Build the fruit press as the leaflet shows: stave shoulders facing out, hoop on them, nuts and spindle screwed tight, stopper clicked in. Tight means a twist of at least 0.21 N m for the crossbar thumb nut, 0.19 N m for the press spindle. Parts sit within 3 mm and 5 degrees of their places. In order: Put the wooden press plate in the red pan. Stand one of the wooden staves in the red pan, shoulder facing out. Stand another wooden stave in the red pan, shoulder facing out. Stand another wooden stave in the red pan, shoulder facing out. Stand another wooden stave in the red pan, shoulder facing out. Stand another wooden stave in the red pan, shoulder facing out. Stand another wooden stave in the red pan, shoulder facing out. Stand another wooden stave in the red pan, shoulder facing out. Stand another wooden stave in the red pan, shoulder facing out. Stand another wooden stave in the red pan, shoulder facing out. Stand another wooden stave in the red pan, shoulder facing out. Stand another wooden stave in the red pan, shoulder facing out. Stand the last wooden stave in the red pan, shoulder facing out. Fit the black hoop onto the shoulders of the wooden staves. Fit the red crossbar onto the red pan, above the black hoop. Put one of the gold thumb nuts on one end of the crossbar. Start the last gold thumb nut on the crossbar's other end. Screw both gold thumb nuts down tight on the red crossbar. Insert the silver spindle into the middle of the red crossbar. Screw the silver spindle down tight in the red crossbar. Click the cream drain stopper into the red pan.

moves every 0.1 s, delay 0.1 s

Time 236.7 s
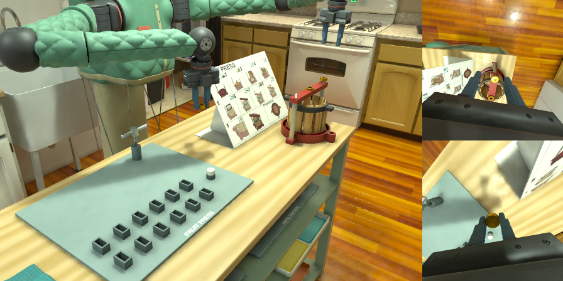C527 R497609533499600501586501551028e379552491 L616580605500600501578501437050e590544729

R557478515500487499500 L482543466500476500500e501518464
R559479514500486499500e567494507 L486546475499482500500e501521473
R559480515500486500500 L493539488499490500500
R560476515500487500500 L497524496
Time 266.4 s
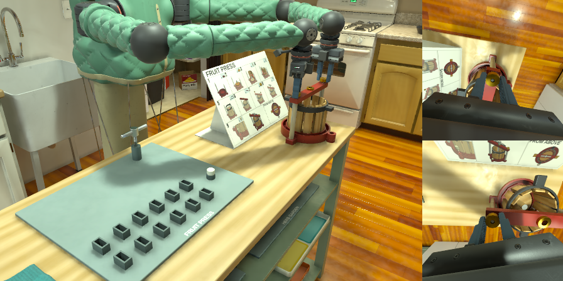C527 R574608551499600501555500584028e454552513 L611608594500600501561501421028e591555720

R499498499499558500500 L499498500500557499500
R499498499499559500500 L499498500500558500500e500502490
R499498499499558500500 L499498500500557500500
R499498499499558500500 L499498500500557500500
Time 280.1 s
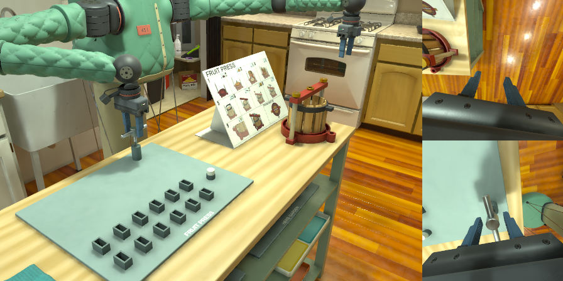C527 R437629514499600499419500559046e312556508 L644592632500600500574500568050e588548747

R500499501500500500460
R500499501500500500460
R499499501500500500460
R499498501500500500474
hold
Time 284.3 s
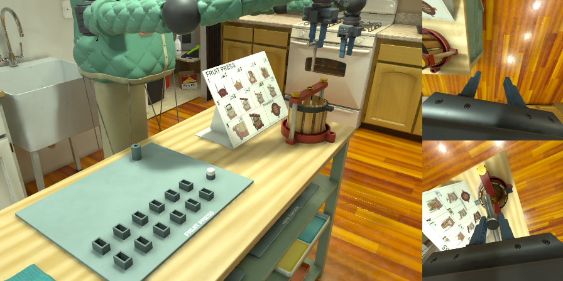C527 R594574574500600500569500428025e475539531 L644593632500600500574500568050e588548747

R497521498
hold
hold
R499498501
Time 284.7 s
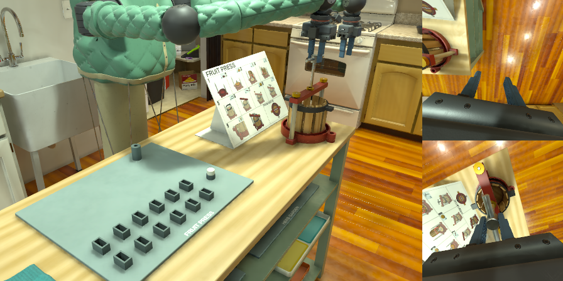C527 R594582574500600501570500429025e475543531 L644592632500600500574500568050e588548747

hold
hold
hold
R497497498
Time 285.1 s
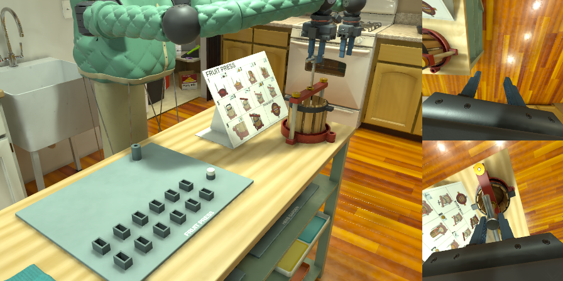C527 R594582574500600501570500429025e475543531 L644592632500600500574500568050e588548747

R496497498
hold
hold
R498498500
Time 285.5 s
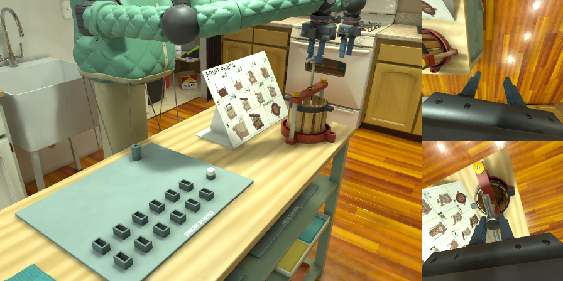C527 R594582574500600501570500428025e474543530 L644592632500600500574500568050e588548747

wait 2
R498497501
R498498502
R498501502
R498503501
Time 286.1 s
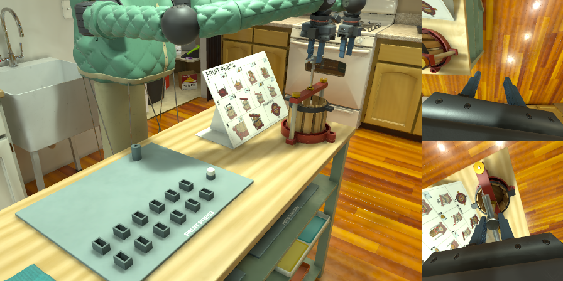C527 R594583574500600501570500428025e474543530 L644592632500600500574500568050e588548747

R498503500
R498503500
R498503500
R498503500
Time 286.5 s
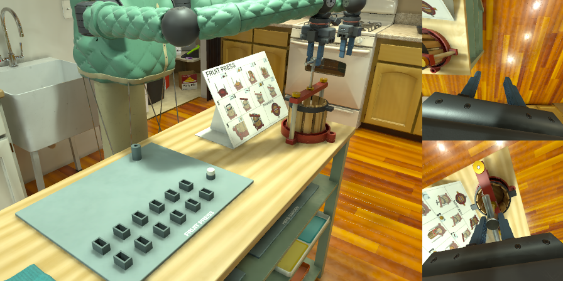C527 R594586574500600501570501428025e474544530 L644592632500600500574500568050e588548747

R498502500
R498503500
R498503500
R498503500
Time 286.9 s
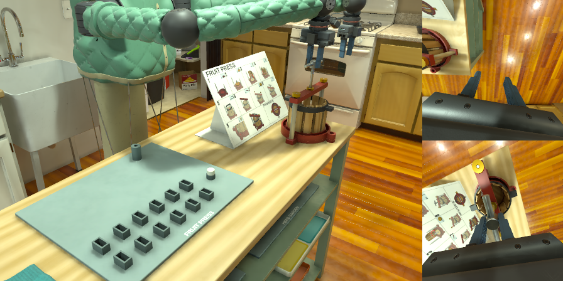C527 R594588574500600501570500428025e474546530 L644592632500600500574500568050e588548747

R498502500
R499503501
R499503501
R498503500
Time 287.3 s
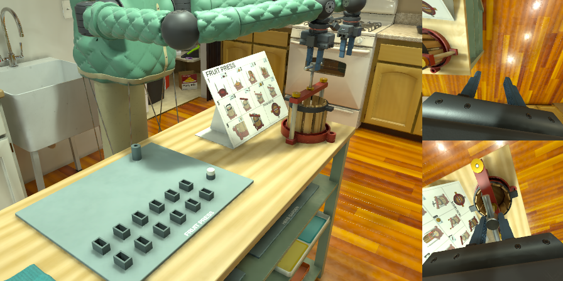C527 R594590574500600501570500428025e474547530 L644592632500600500574500568050e588548747

R498503500
R498503500
R498504500
R498503500
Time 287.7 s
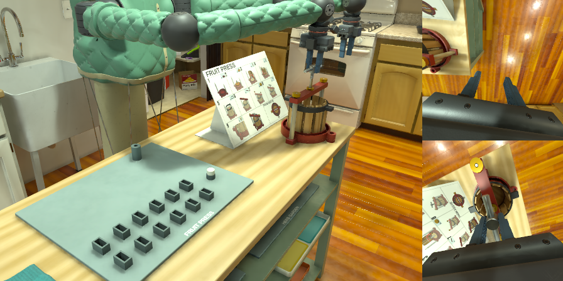C527 R594592574500600501570500428025e474548530 L644592632500600500574500568050e588548747

R498503500
R498503500
R498503500
R499503500
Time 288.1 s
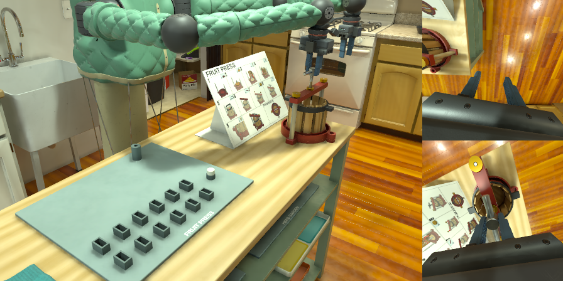C527 R594595574500600501570501428025e474549529 L644592632500600500574500568050e588548747

R499503500
R498503500
R498503500
R498503500
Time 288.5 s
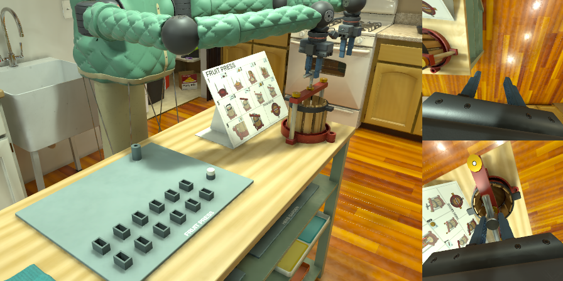C527 R594597574500600501570500428025e474550529 L644592632500600500574500568050e588548747

R498503500
R498503500
R498503500
R498503500
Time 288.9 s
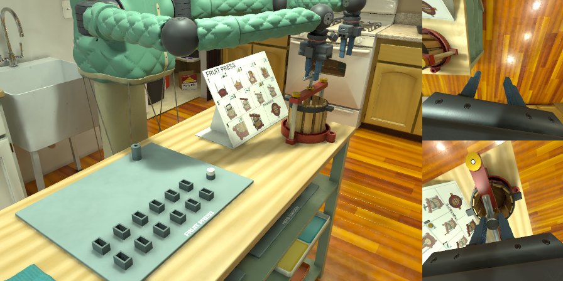C527 R594599574500600501570500428025e474552529 L644592632500600500574500568050e588548747

R498503500
R498503500
R498503500
R499503500
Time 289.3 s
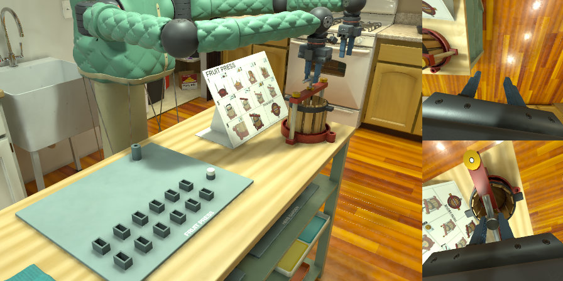C527 R594602574500600501570500428025e473553529 L644592632500600500574500568050e588548747

R499503500
R498502500
hold
hold
R498498500
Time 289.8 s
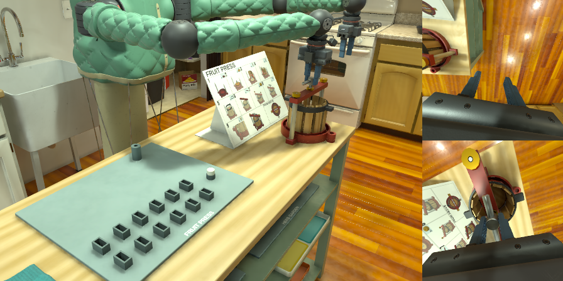C527 R594603574500600501570500428025e474554529 L644592632500600500574500568050e588548747

hold
hold
hold
R498497500
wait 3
R498498500500500500540
R498498500500500500540
R498498500500500500540
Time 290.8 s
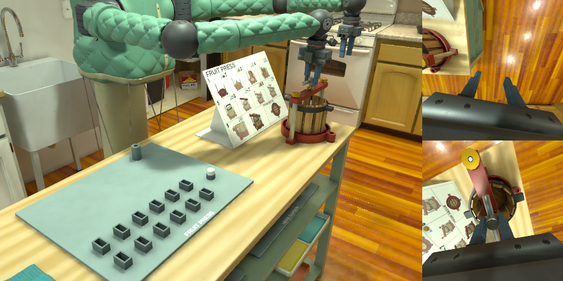C527 R594603574500600501570500428035e473553529 L644592632500600500574500568050e588548747

R498498500500500500540
R498499500500500500540
R499499500500500500524
hold
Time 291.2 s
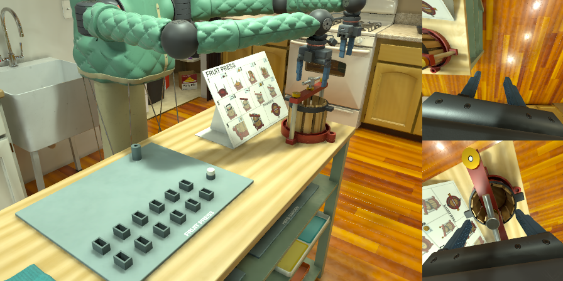C527 R593603574500600501570500428109e473554529 L644592632500600500574500568050e588548747

hold
R497498500
R491499498
R484500497
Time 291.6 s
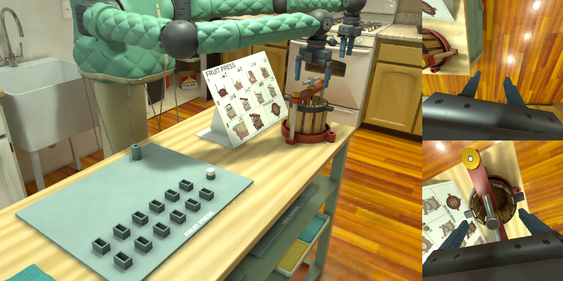C527 R593603574500600501570500428109e473554528 L644592632500600500574500568050e588548747

R477500500
R472498504
R468498508
R468498511
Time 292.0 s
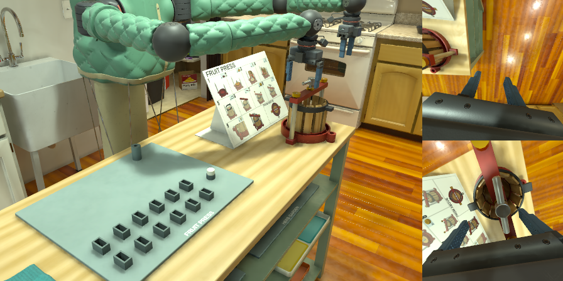C527 R582603575500600500570500428109e466554522 L644592632500600500574500568050e588548747

R470499521
R477498531
R492499539500500500500
R508499539
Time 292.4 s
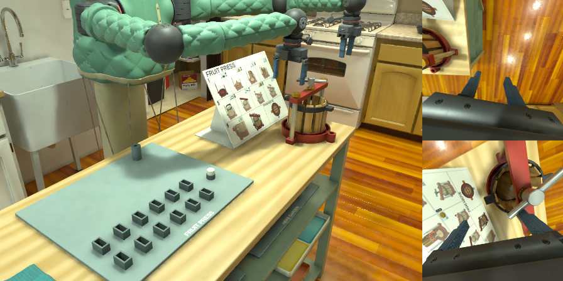C527 R574603586501600500570500428110e464555521 L644592632500600500574500568050e588548747

R523499532
R533499519
R537499500
R536500485
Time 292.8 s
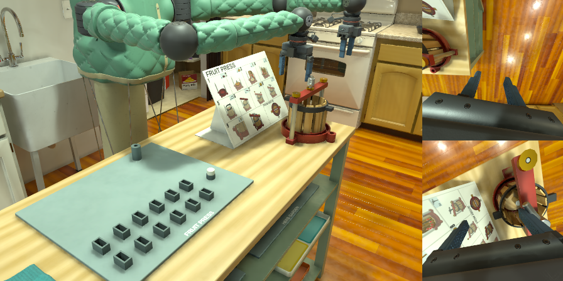C527 R586604595500600500570500428109e475555531 L644593632500600500574500568050e588548747

R525499469
R511499462
R493499461
R478499466
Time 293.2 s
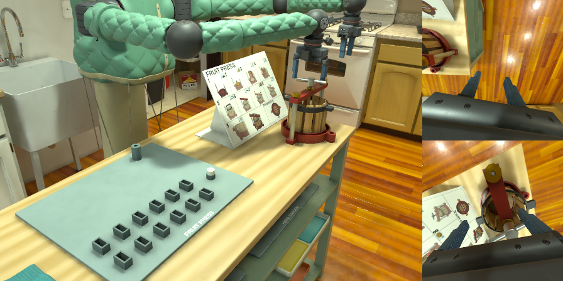C527 R592604581500600501570500428109e474554530 L644593632500600500574500568050e588548747

R466498479
R459498492
R461498511
R467499525
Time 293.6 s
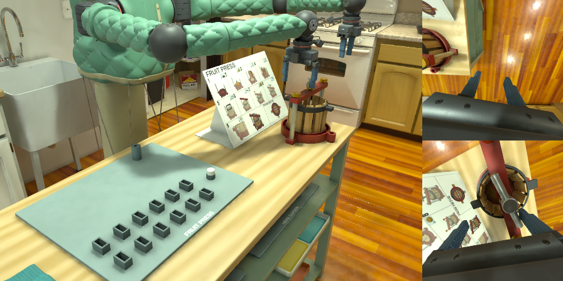C527 R578604577501600500570500429110e463555520 L644592632500600500574500568050e588548747

R482498536
R497498540
R514499537
R528500529
